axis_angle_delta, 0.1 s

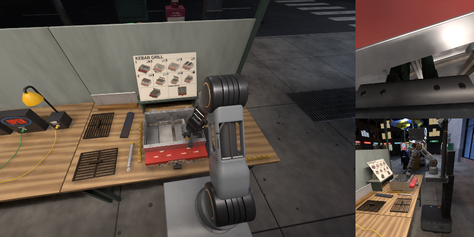R 464 34 93, 21 20 -96, 1 98 20, 21. Base. Head -8 50. Camera 16 156 802, 64 -9 -77, -14 -99 0

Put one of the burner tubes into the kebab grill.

position: 0.0 0.1 -0.2; rotation: 0.03 -0.98 0.20 0.2; gripper: 0.0
base: 0.0 0.0 0.0
